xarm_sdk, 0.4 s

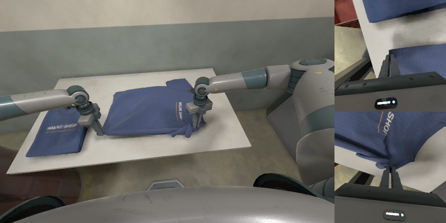R 470 -206 905, -23 -1 -97, 24 -97 -4, 8. L 467 341 905, -22 -1 -98, 98 1 -22, 5. Base. Head -5 55. Camera 129 -5 1560, 57 -5 -82, -9 -100 0
right.set_servo_cartesian([470.0, -205.8, 905.3, -177.5, 13.1, 14.5])
right.set_gripper_position(51)
left.set_servo_cartesian([467.3, 341.4, 905.0, -167.2, 0.4, 90.6])
left.set_gripper_position(34)
base.move(0.0, 0.0, 0.0)
head.move(-5.1, 55.0)

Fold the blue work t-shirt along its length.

right.set_servo_cartesian([423.8, -201.3, 868.6, -176.0, 18.1, 14.9])
right.set_gripper_position(52)
left.set_servo_cartesian([423.8, 347.2, 868.1, -161.5, 0.6, 90.7])
left.set_gripper_position(20)
base.move(0.1, 0.2, 0.0)
head.move(-5.2, 54.9)
